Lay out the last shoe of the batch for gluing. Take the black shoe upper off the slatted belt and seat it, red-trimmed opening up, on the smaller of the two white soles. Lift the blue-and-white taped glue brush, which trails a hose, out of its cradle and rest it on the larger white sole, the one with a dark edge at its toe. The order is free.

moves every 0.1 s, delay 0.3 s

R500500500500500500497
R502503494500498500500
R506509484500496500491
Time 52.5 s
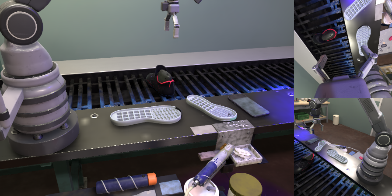C529 R516561465499600500522500402092

R510515472500493500500
R512519464500491500492
R514522459500490500500
R515523457500489500491
R515523457500489499500
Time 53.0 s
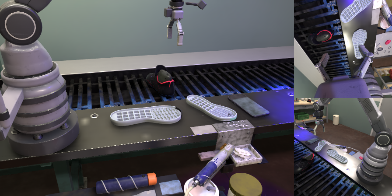C529 R520567454499600500531500405080

R514523457499489499490
R514523457499488500500
R515523457500487500488
R515524457500486500500
R514525458500486500489
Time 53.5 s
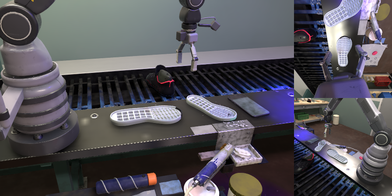C529 R529581429499600500553500415063

R514525459500486499500
R515525459499487499500
R514526460499491500500
R513528461500496500500
R513529462
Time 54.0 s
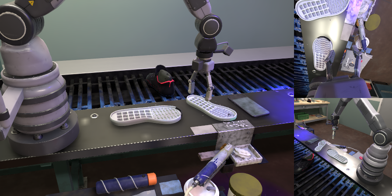C529 R538594406500600500573500431050

R512529465
R510527470
R508522477
R505515486
hold
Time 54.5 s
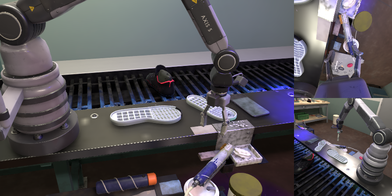C529 R544608389500600501574501433050

R500501499
hold
hold
R500501500
R501509500
R501520499500500500503
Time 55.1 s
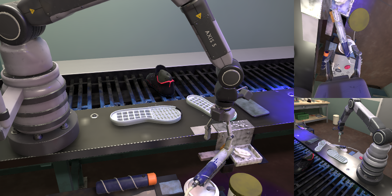C529 R545612385500600500574500433050

R500529499
R500533499500500500497
R501529499
R501523499500500500493
R500517500
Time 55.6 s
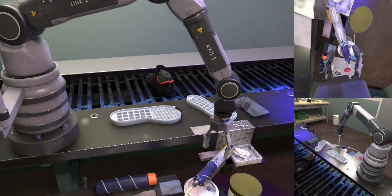C529 R545624384500600500574500433053

R500512500
R500506500
hold
hold
R500500500500500500460
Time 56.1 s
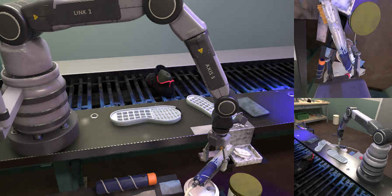C529 R546632384500600500574500433046

R500500500500500500460
R500500500500500500460
R500500500500500500461
hold
hold
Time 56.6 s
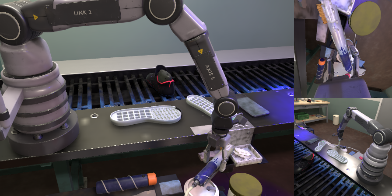C529 R545632384500600500574500433031

hold
hold
R497495497
R494489494
R493481493
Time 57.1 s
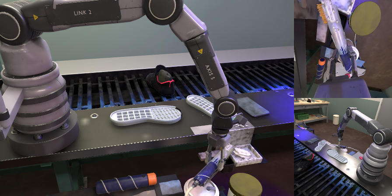C529 R545632384500600500574500433026

R493475492
R493467492
R494463493
R495464494
R495468495
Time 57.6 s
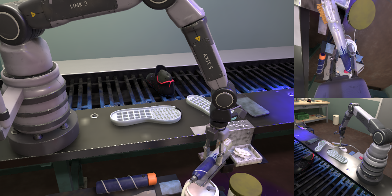C529 R542619380500600500574500433026

R496475496
R497483498
R499491499
hold
hold
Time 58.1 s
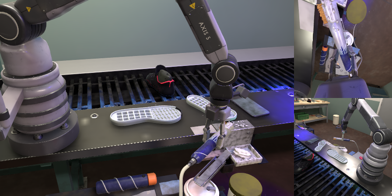C529 R540606378500600500574500433026

hold
hold
hold
hold
hold
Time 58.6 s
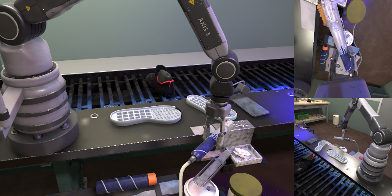C529 R539605378500600500574500433026

hold
R499499501499501500500
R492499509499504500500
R483499520500507500500
R475498530500510500500
R470498536500513500500
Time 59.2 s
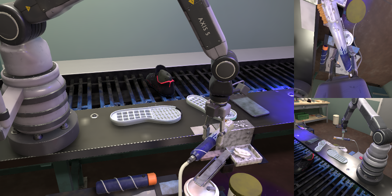C529 R538605379500600500572500431026

R467498538501514500500
R466498539501514501500
R466497540500515501500
R466498540500515500500
R466498540501515500500
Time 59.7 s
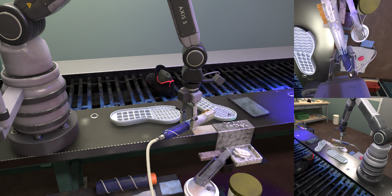C529 R520604400500600500552500414026

R467498539501515500500
R471500534500516501500
R475503530500516501500
R477510527500512500500
R479516524500506500500
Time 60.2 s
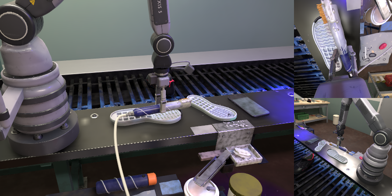C529 R503603419500600500528500404026

R486520516
R494519507
R499513502
R500507501500500500516
R500503500
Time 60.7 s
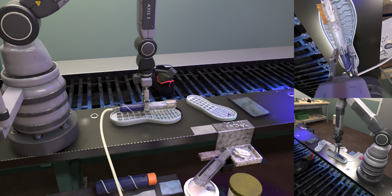C529 R494612429500600500517500401026

hold
hold
hold
hold
hold
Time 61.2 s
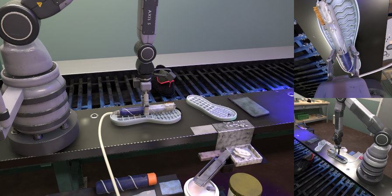C529 R494614429500600500517500401043

hold
hold
hold
hold
hold
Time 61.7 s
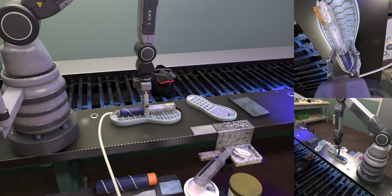C529 R494614429500600500517500401043

R500488500500500500504
R500474501500500500512
R502462507
R504458513500499500512
R504469516500490500500
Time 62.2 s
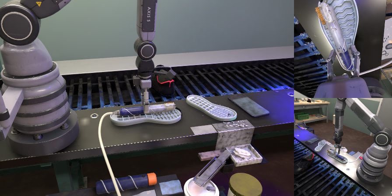C529 R494608429500600500517500401047

R505483518500479500506
R506492522500474500500
R507495526500473500507
R507496529500472500500
R508496531500472500506
